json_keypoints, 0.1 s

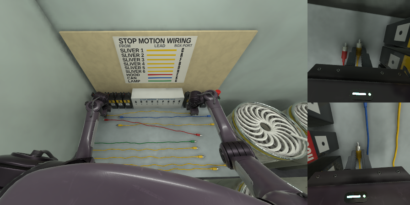R 590 -198 18, 14 -19 -97, -98 -16 -12, 13. L 458 439 18, -1 26 -96, 97 22 5, 13. Base. Head 10 52. Camera 130 14 680, 60 11 -79, 17 -98 0
{"right": {"points": [573.0, -175.2, 134.5, 606.8, -195.3, 19.9, 574.1, -200.6, 16.0]}, "left": {"points": [460.1, 407.7, 133.4, 474.6, 443.0, 18.5, 442.3, 435.8, 17.0]}, "base": [0.0, 0.0, 0.000], "head": [0.175, 0.906]}

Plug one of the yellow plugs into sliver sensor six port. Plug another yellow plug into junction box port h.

{"right": {"points": [570.6, -174.5, 150.5, 597.6, -194.1, 34.8, 578.1, -198.6, 32.8]}, "left": {"points": [457.4, 401.0, 153.2, 466.3, 434.2, 37.7, 446.3, 430.7, 37.0]}, "base": [-0.1, 0.1, 0.000]}
